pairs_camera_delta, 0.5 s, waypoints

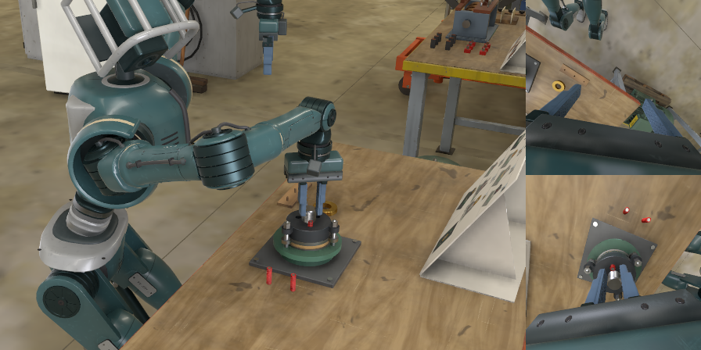R 99 70 1436, -2 90 44, -99 5 -16, 24. L 14 -291 1802, -2 90 44, 4 -44 90, 110. Base. Camera 822, 2 -90 -44

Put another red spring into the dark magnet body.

R: position x=-47 y=+31 z=-34 rotation rx=+1.0 ry=-45.8 rz=-22.4 | L: position x=+0 y=+0 z=+0
